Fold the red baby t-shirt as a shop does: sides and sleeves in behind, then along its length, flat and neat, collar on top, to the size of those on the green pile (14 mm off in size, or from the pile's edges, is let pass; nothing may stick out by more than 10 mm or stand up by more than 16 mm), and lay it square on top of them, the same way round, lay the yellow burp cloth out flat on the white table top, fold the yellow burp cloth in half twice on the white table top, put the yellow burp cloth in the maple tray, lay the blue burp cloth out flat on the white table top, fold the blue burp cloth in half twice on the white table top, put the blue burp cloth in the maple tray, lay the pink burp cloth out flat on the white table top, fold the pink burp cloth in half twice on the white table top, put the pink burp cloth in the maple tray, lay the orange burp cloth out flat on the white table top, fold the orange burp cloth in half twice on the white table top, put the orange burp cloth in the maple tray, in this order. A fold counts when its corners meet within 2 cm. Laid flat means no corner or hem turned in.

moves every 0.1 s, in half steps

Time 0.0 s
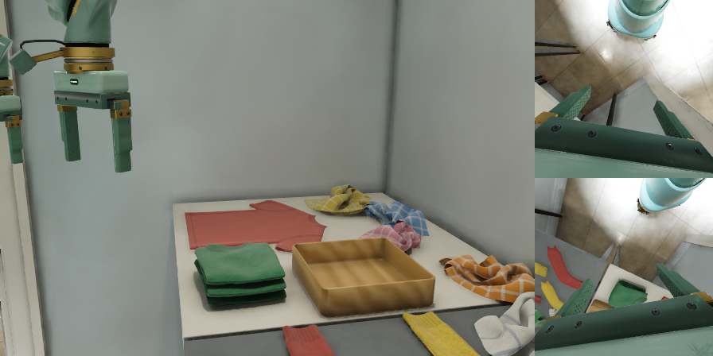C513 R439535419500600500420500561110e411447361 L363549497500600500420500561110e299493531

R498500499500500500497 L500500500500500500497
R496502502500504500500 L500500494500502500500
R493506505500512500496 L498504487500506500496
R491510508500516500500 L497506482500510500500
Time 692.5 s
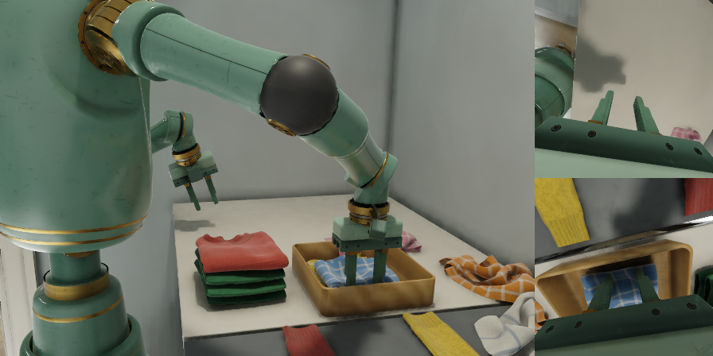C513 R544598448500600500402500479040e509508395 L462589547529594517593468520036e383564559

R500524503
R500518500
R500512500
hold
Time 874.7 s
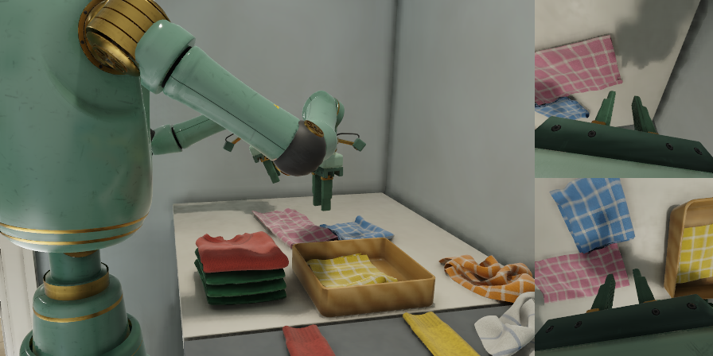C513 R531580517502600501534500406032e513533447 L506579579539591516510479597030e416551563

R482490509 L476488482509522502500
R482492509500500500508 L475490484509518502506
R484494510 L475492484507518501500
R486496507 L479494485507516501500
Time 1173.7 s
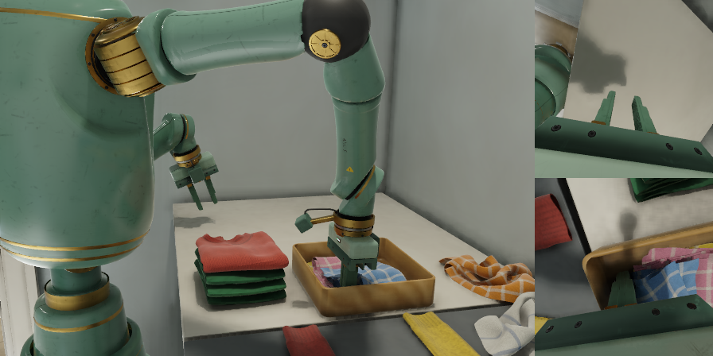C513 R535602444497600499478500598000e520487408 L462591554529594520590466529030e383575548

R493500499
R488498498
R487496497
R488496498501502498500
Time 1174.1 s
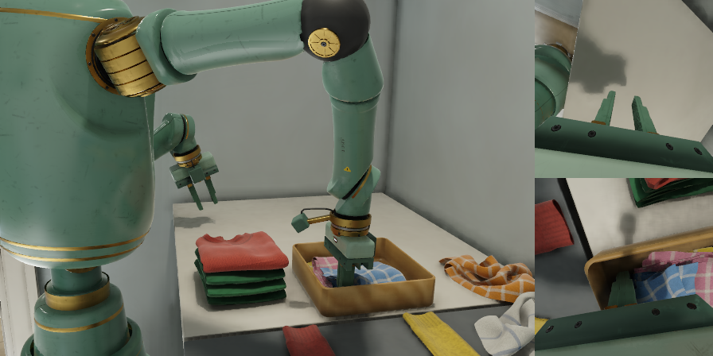C513 R533601444497600499478500598000e519487407 L462591554529594520590466529030e383575548

R490496497
R490496497
R490494499
R490492502498500499500
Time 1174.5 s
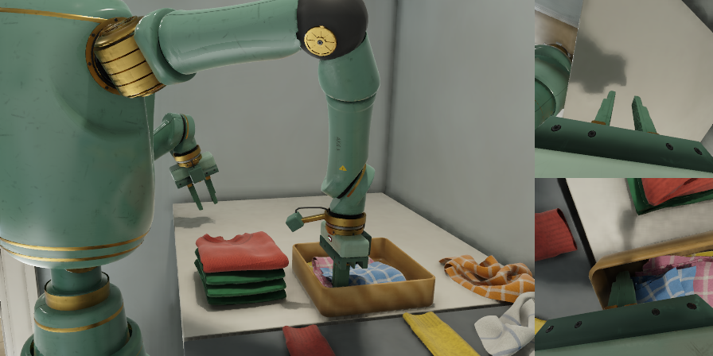C513 R532600444498600500479500598000e518486405 L462591554529594520590466529030e383575548

R490492502
R490492502501500498500
R490490502
R493492502
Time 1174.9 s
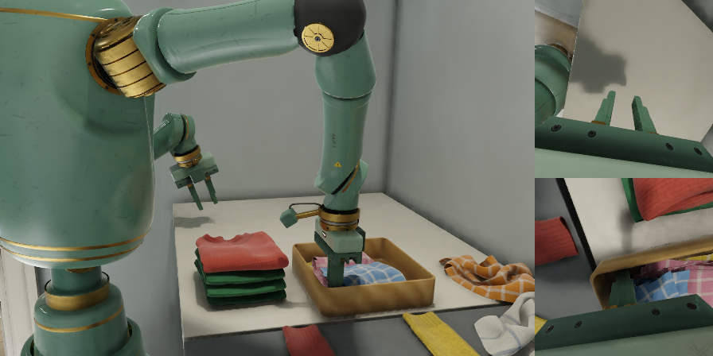C513 R529598444499600500479500598000e518485404 L462591554529594520590466529030e383575548

R495492506
R495492506
R495492506
R495492506
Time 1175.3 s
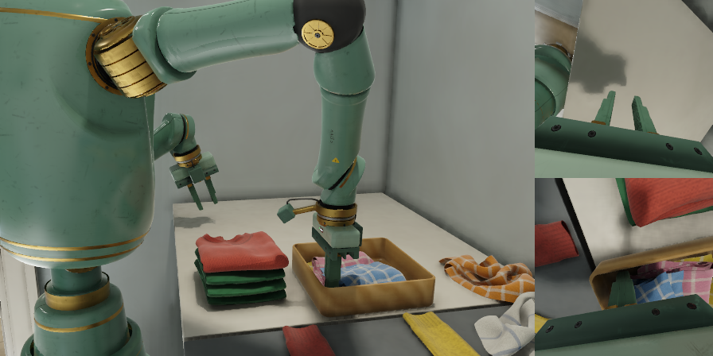C513 R528597445499600500479500598000e517484404 L462591554529594520590466529030e383575548

R495492506
R494494508
R495496509
R497496510
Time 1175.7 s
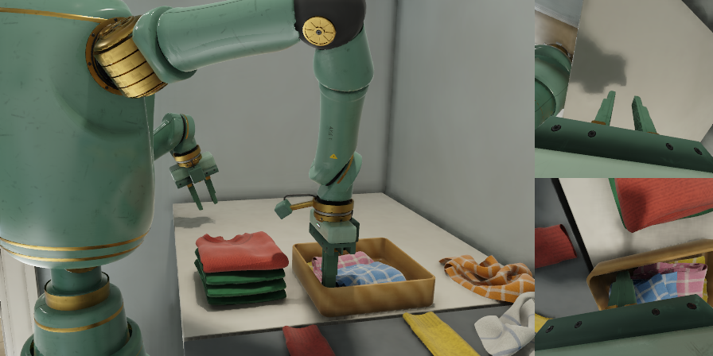C513 R527596447499600500479500598000e518483405 L462591554529594520590466529030e383575548

R495496512
R494496510
R495498509
R495498509
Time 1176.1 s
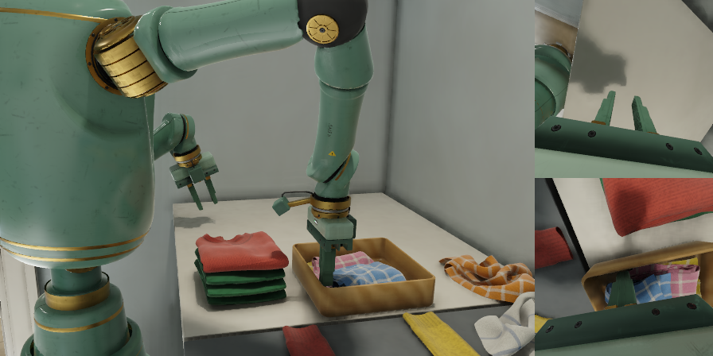C513 R526595449499600500479500598000e519482407 L462591554529594520590466529030e383575548

R495498512
R495500512
R495500509
R497498510
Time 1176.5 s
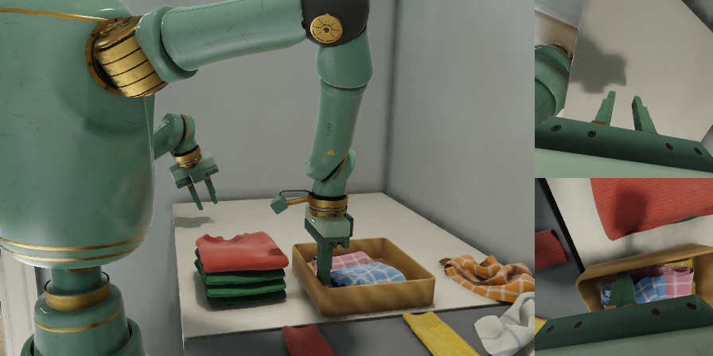C513 R525595452498600500479500598000e520482409 L462591554529594520590466529030e383575548

R497498510
R497500510
R497500510
R498498512
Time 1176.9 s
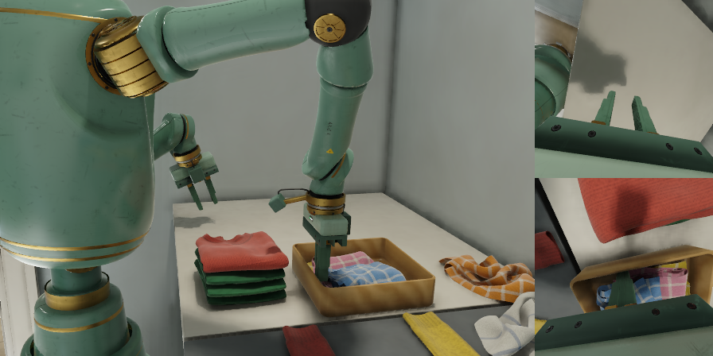C513 R525595454499600500479500598000e521482412 L462591554529594520590466529030e383575548

R497500513
R497502510
R498504509
R498506509
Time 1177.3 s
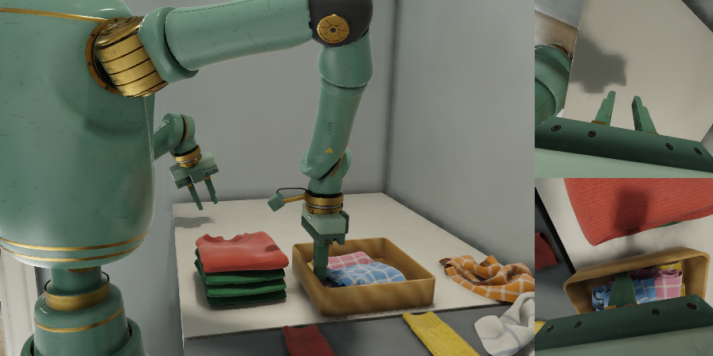C513 R524596457499600500479500598000e522482414 L462591554529594520590466529030e383575548

R496506507
R496506507
R499508507
R499506504
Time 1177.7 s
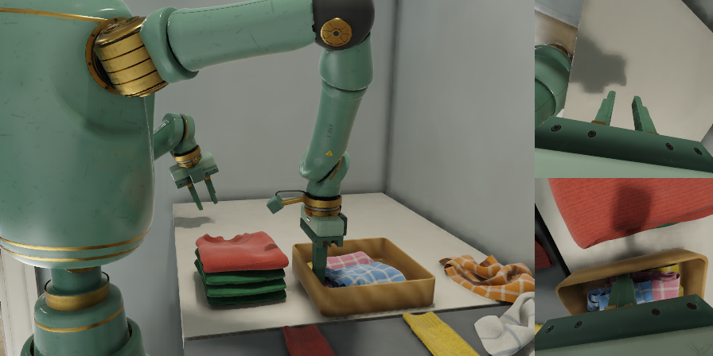C513 R524597458498600500479500598000e523483417 L462591554529594520590466529030e383575548

hold
hold
hold
R500502500
R498504499
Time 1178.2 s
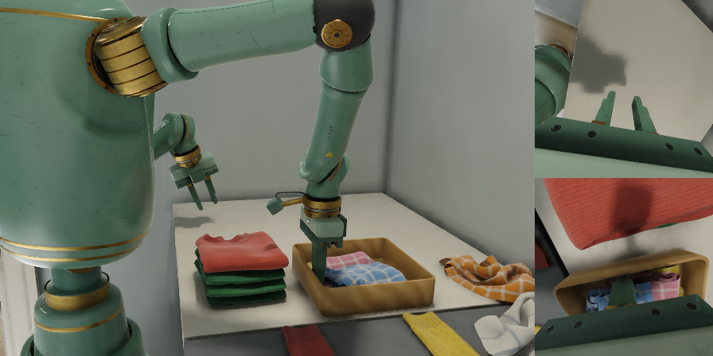C513 R524598459498600500479500598000e523484417 L462591554529594520590466529030e383575548

R498506499
R498508499
R498508499500498500500
R498506499
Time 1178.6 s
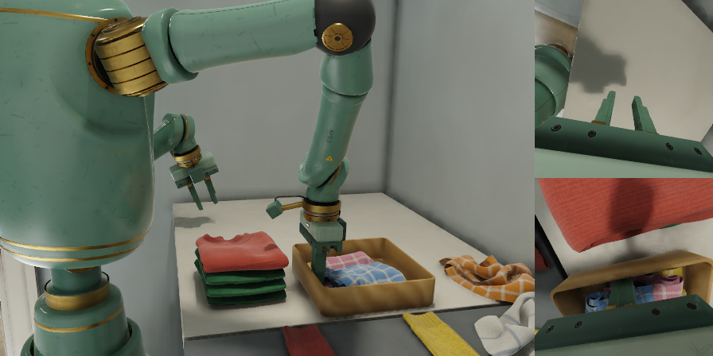C513 R524600458498600500479500598000e524485418 L462591554529594520590466529030e383575548

R500506500
R500506500
R498508499
R498508499
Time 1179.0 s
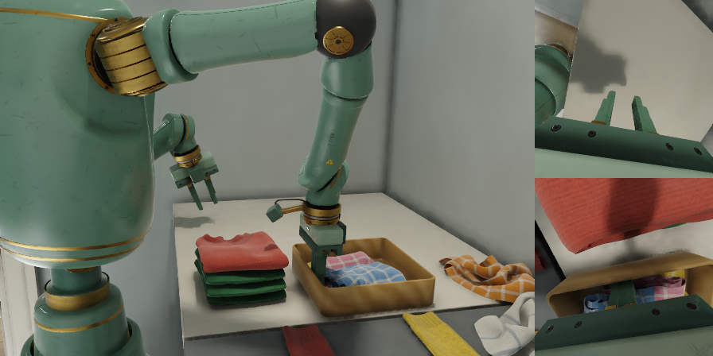C513 R524601458498600500479500598000e524486419 L462591554529594520590466529030e383575548

R500508500
R500500500
hold
hold
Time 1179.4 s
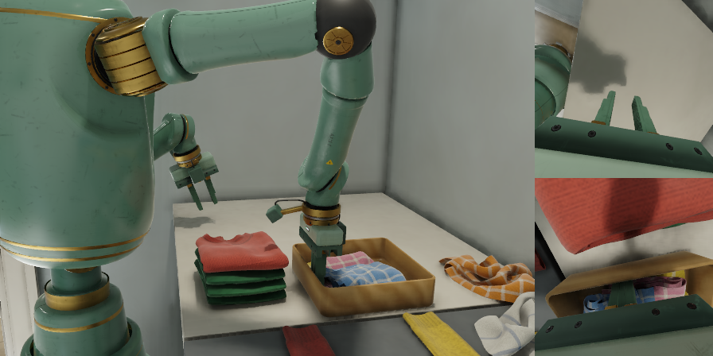C513 R524602458498600500479500598000e524486419 L462591554529594520590466529030e383575548

hold
R498500499
hold
R500498497
R501496496
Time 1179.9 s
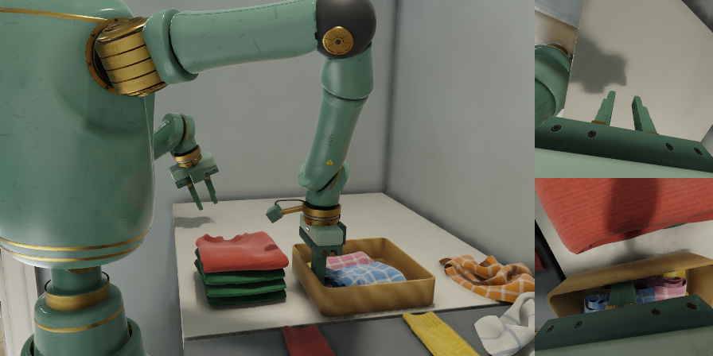C513 R524601458498600500479500598000e524486418 L462591554529594520590466529030e383575548

R501496493
R501498490
R502500488
R503500490
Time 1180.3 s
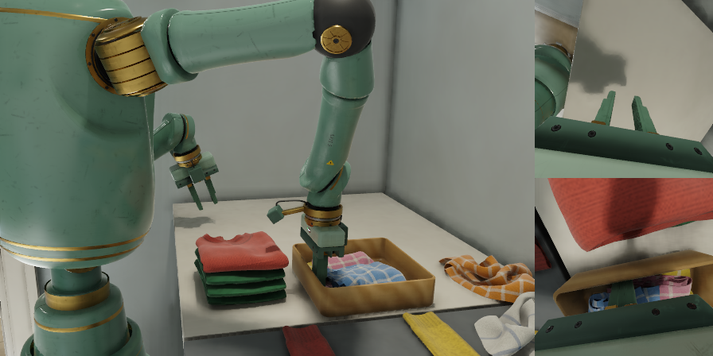C513 R524601456498600500479500598000e523486416 L462591554529594520590466529030e383575548

R503498490
R503498490
R501500490
R501500490
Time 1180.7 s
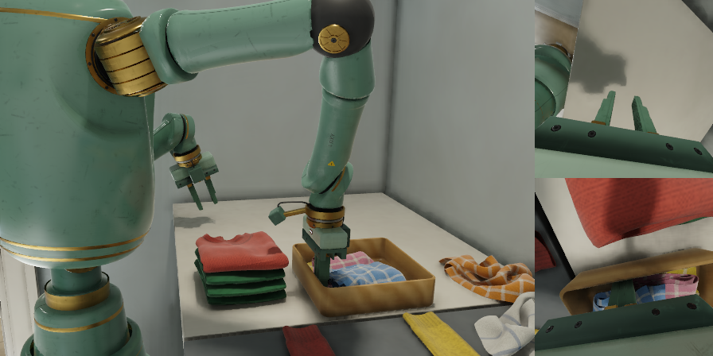C513 R525601454498600500479500598000e523485414 L462591554529594520590466529030e383575548

R502498491
hold
R498500499
hold
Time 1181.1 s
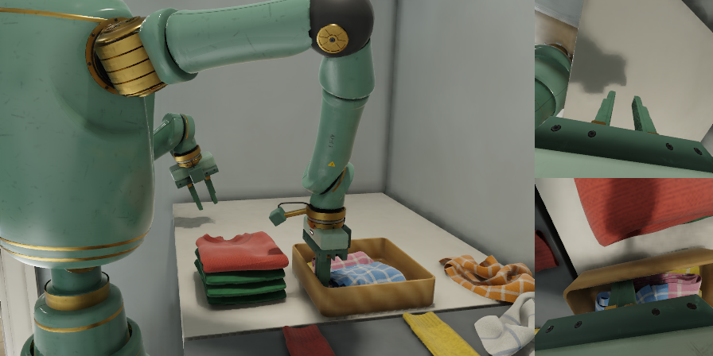C513 R525601453498600500479500598000e522485413 L462591554529594520590466529030e383575548

hold
R500500500
R500502500
R500504500
hold
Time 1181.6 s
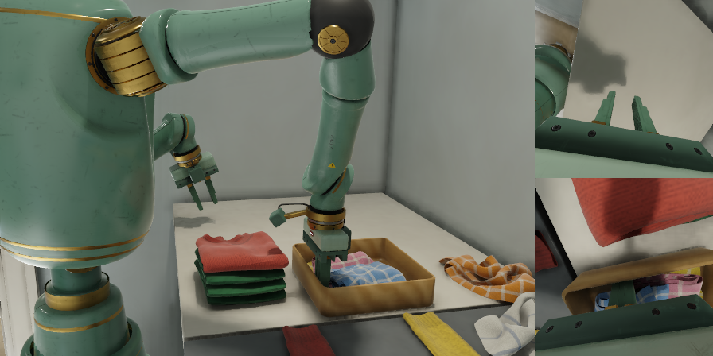C513 R525602453498600500479500598000e522486414 L462591554529594520590466529030e383575548

R500502497
R500502494
R501502493
R502502491
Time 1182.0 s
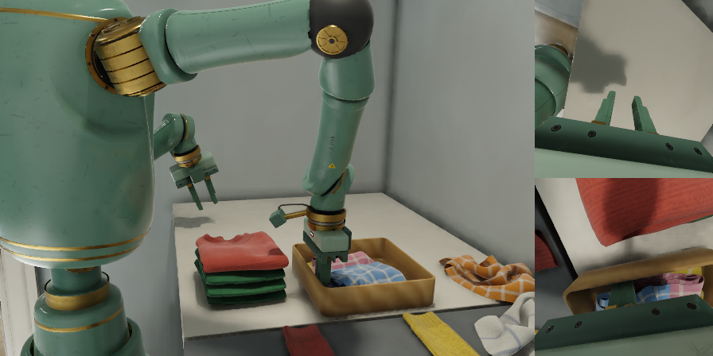C513 R525602452498600500478500598000e522486413 L462591554529594520590466529030e383575548

R502502488
R502502488
R501502490
R502502488
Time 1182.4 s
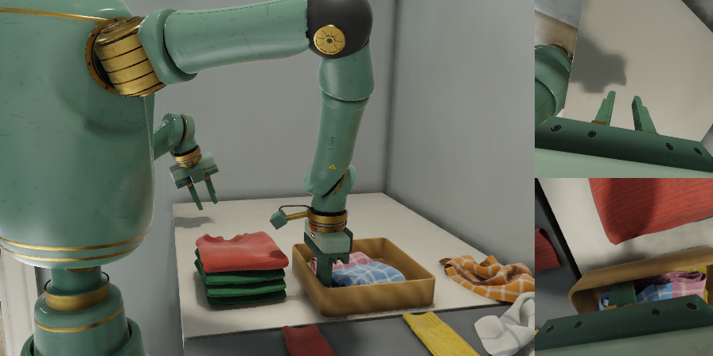C513 R525602450498600500478500598000e521486411 L462591554529594520590466529030e383575548

hold
R501502493
hold
hold
hold
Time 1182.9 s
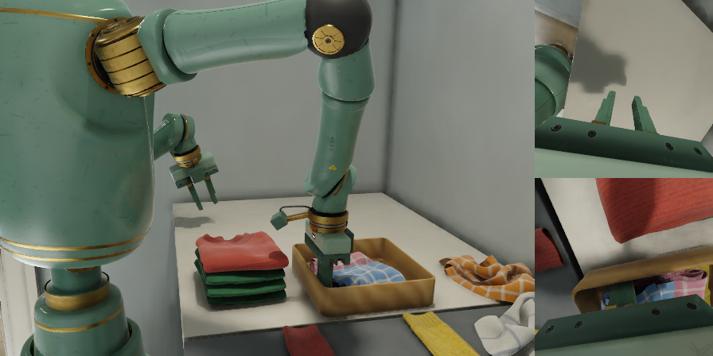C513 R526602450499600500479500598000e521486410 L462591554529594520590466529030e383575548

R501488498497500500500
R501474498
R502466501
R502464501498502499516
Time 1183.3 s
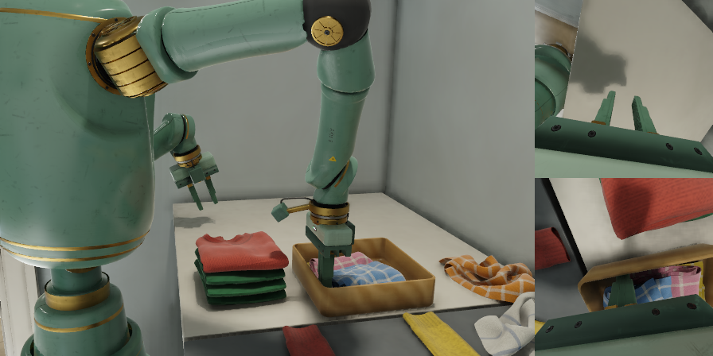C513 R526598449498600499479501598000e520483409 L462591554529594520590466529030e383575548

R508466499498502496500
R514468496501500493509
R518472497502500491500
R515478497
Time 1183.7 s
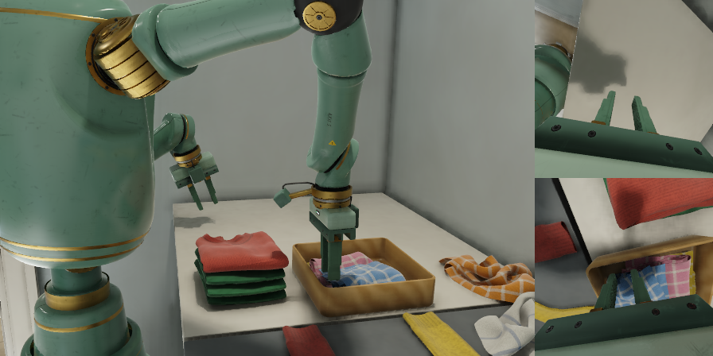C513 R529590449503600500479501598025e517478405 L462591554529594520590466529030e383575548

R510488498500500497500
hold
hold
hold
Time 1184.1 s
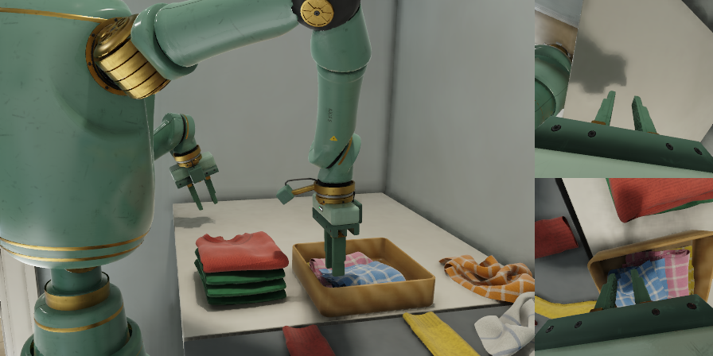C513 R530589449504600500479501598025e516477405 L462591554529594520590466529030e383575548

R498498499500496500500
R498494499502490501500
R497490500500486503500
R497490500497484503500
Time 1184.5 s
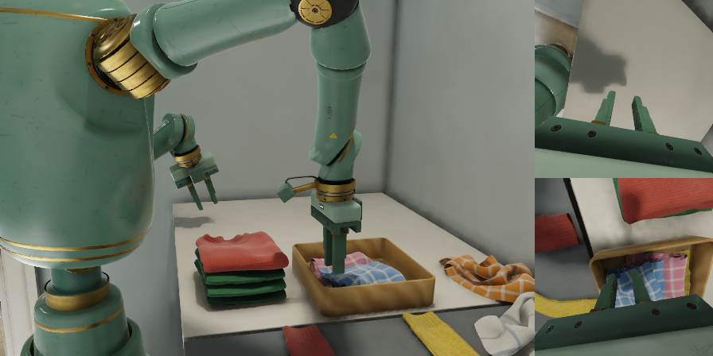C513 R530587449503600500472501596025e516477404 L462591554529594520590466529030e383575548

R497490500499480502500
R497488500500478503500
R497488500499478504500
R496488502499478504500
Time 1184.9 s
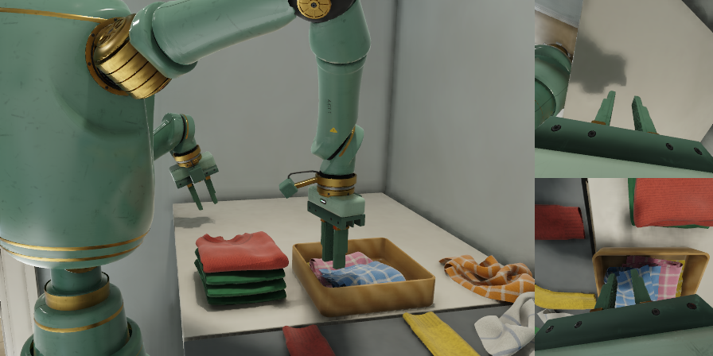C513 R529585449501600500456501590025e515475404 L462591554529594520590466529030e383575548

R496488502499474504500
R494492500499474504500
R494494500500472503500
R496494502502470504500e494508485
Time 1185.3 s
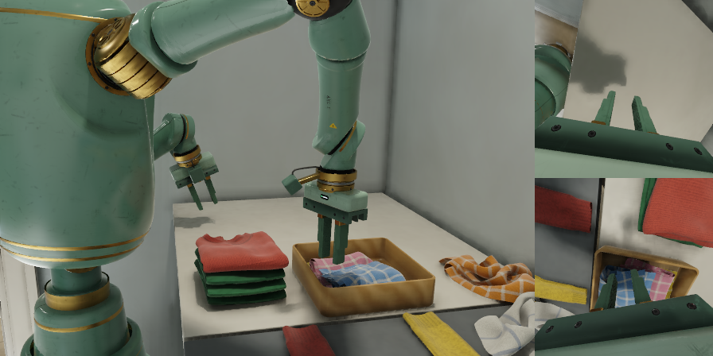C513 R528583449498600500438499578025e515474403 L462591554529594520590466529030e383575548

R494496500503470503500
R492498501503472503500
R492498501503470503500
R492498501504468501500
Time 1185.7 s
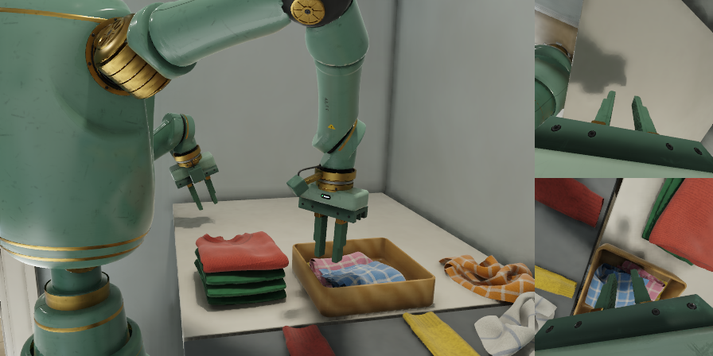C513 R527583449496600502421496562025e513476400 L462591554529594520590466529030e383575548

R493498499504470501500
R492498501503470503500
R492500501503468503500
R492498501503468503500
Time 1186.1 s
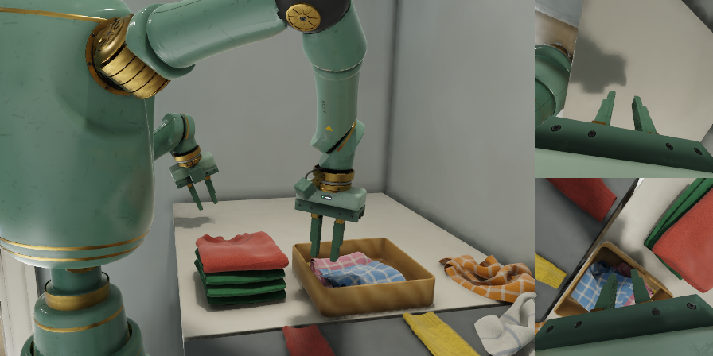C513 R525582449494600503409493540025e512478398 L462591554529594520590466529030e383575548

R492498501503470503500
R492498501504472501500
R492500501504472501500
R492500501502472501500
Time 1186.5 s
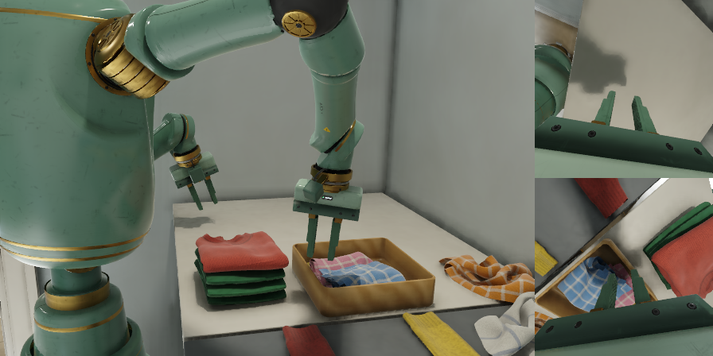C513 R524582450492600504402491519025e511480395 L462591554529594520590466529030e383575548

R492500501502472501500
R493500502502474501500
R492502501502476501500
R492506501500476503500
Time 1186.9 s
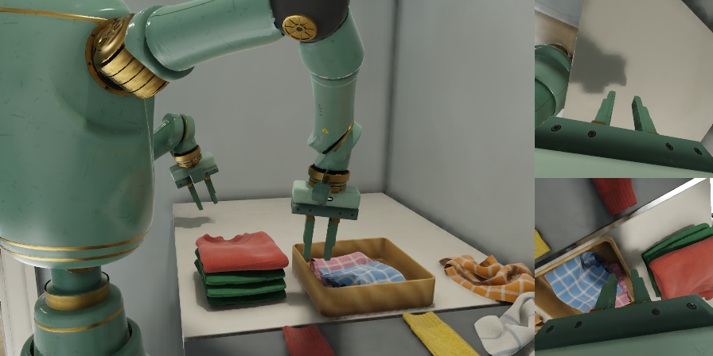C513 R522583450490599503401490499025e511481395 L462591554529594520590466529030e383575548

R492508501500478503500
R493508502500482500500
R493506502500482500505
R493506502499484502500
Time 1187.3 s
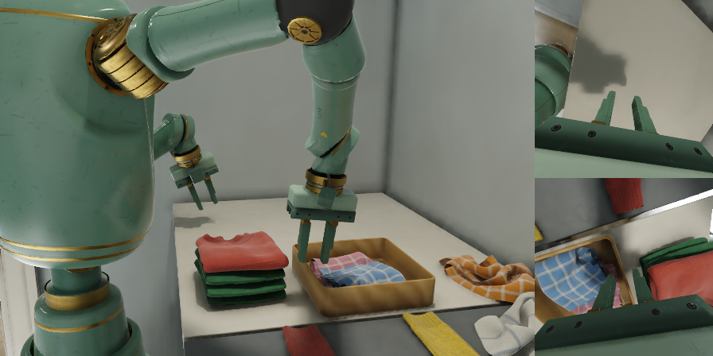C513 R520585450488599502402489485031e513482397 L462591554529594520590466529030e383575548

R494506500500488500497
R497504500502492501500
hold
hold
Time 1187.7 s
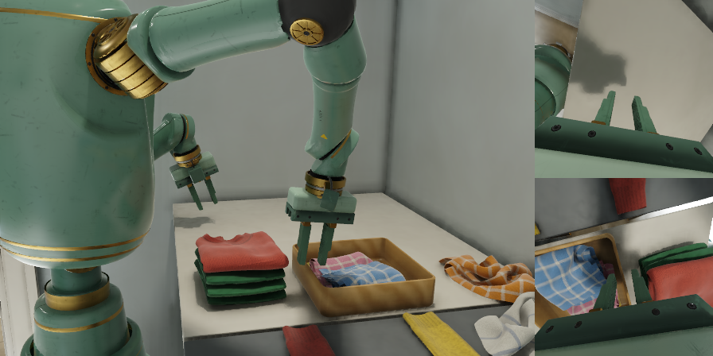C513 R520586450487599501403488479028e513482398 L462591554529594520590466529030e383575548

hold
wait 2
R497504500
R497510500
R499512502498500499500
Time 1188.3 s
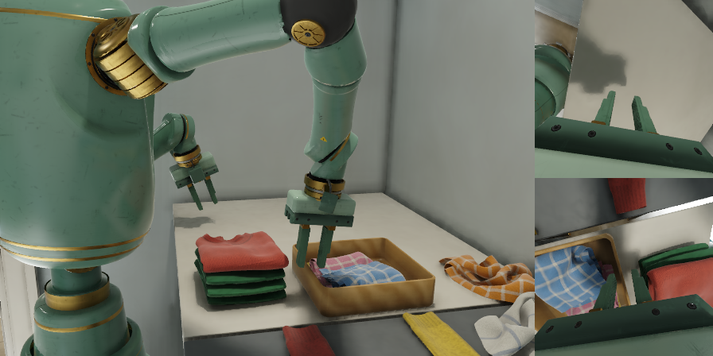C513 R520587450488599501403488479028e514482399 L462591554529594520590466529030e383575548

R499510502
R497510500
R498510499
R500510500
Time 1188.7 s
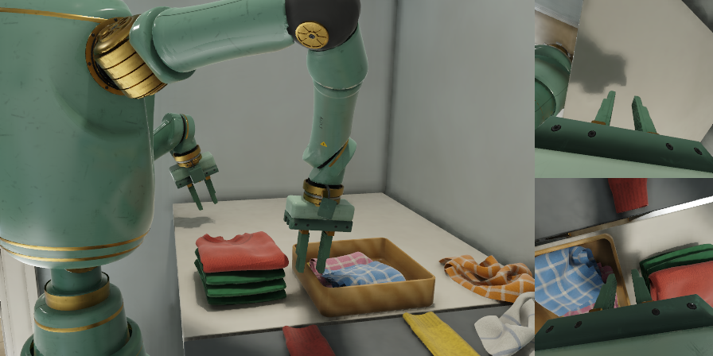C513 R519590450488599501403488479028e515483401 L462591554529594520590466529030e383575548

R500510500
R500510500
R499510502
R497510500
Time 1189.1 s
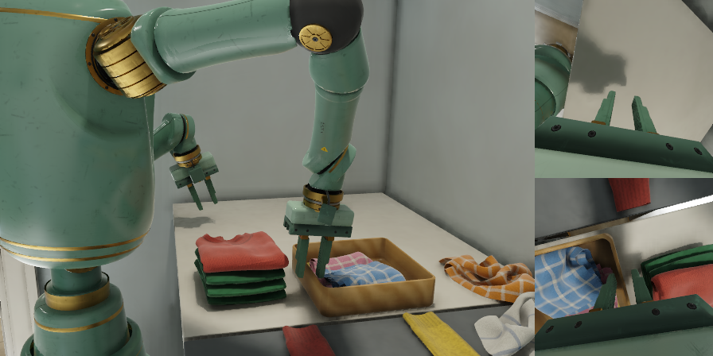C513 R519592451488599501403488479028e516484402 L462591554529594520590466529030e383575548

R498510499
R498510499
R499510502
R499510502
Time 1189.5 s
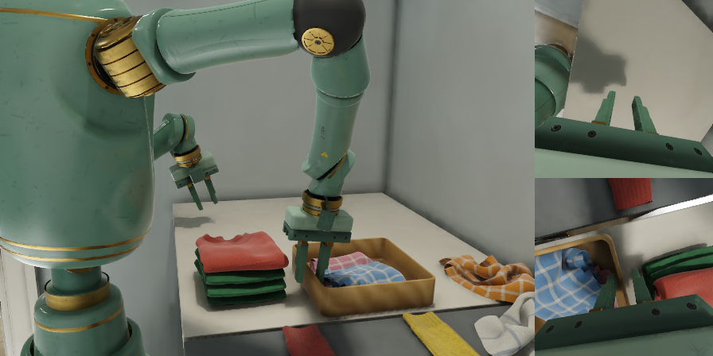C513 R519595451488599501403488479028e517485403 L462591554529594520590466529030e383575548

R498510499
R498510499
R500510500
R500510500
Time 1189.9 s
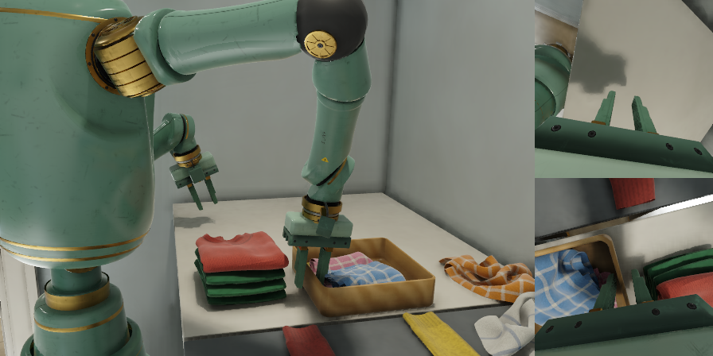C513 R519597451488599501403488479028e518486405 L462591554529594520590466529030e383575548

R498510499
R500510500
R500510500
R500510500
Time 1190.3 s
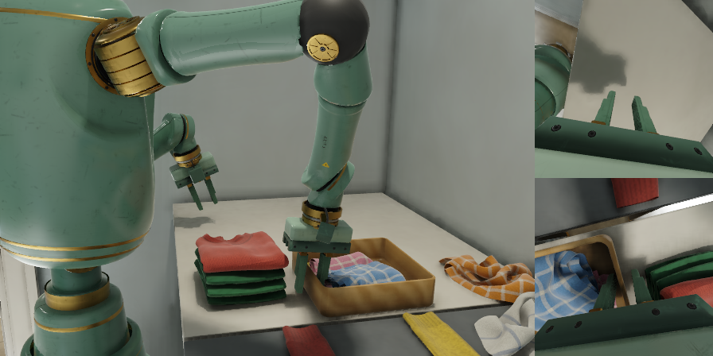C513 R519599451488599501403488479028e519488406 L462591554529594520590466529030e383575548

R500510500
R500510500
R500510500
R500500500
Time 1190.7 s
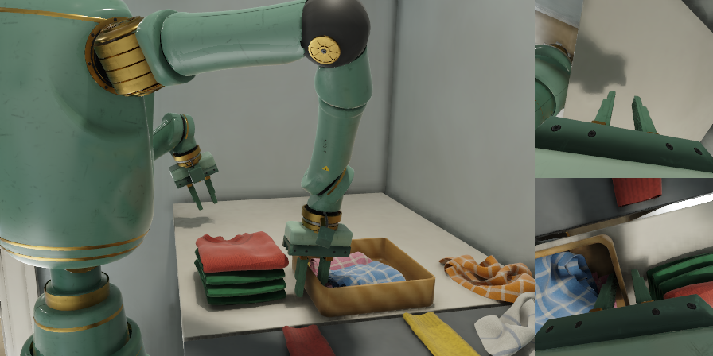C513 R519601451488599500403489479027e520488408 L462591554530594520589466529030e383575548

hold
hold
R498500499
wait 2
R498500499500500500503
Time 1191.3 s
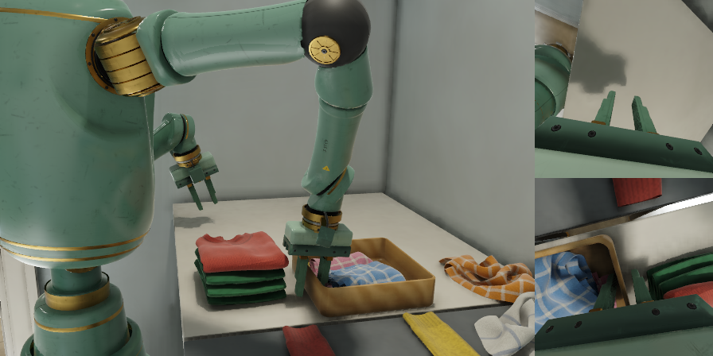C513 R519601451488599501403489479027e520488407 L462591554529594520590466529030e383575548

R500500500
R503500500498500499504
R504500501
R504500501500500500504
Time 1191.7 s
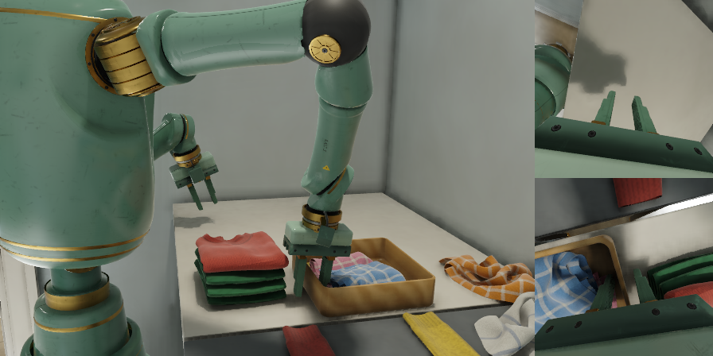C513 R519601451489599500403489479034e520488408 L462591554529594520590466529030e383575548

R504500501
R504502501500500500503
R504500501
R504500501500500500504
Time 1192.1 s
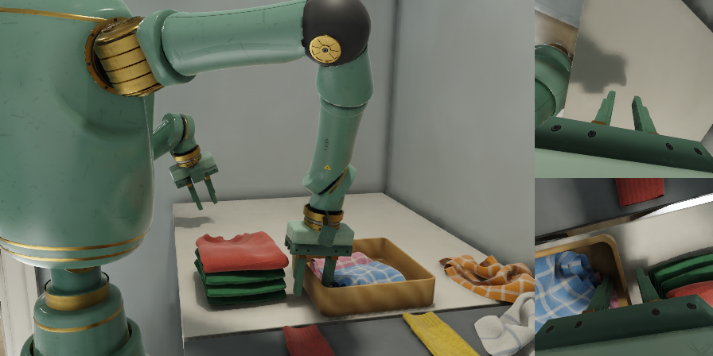C513 R520601451489599500403489479041e520488408 L462591554529594520590466529030e383575548

R506500500
R507500501500500500504
hold
R504502501
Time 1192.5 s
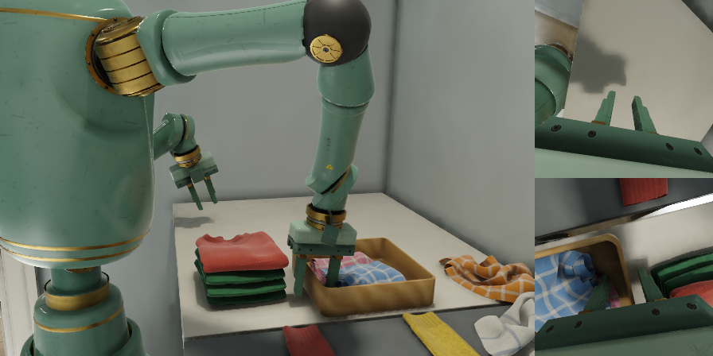C513 R521601451489599500403489479048e520488408 L462591554529594520590466529030e383575548

hold
hold
hold
R503500503500500500503
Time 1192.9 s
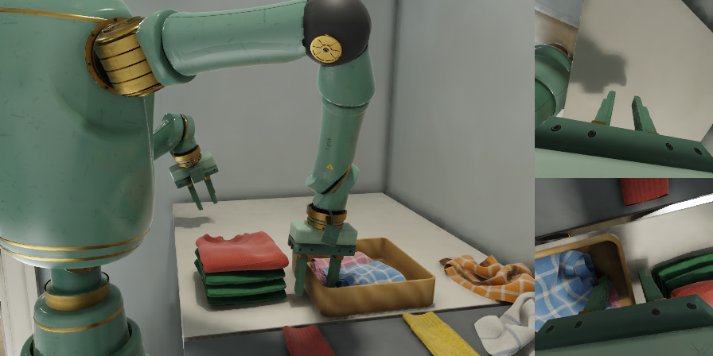C513 R521601451489599500403489479050e520488409 L462591554529594520590466529030e383575548

R504500501500500500506
R504502501
R504502501
hold
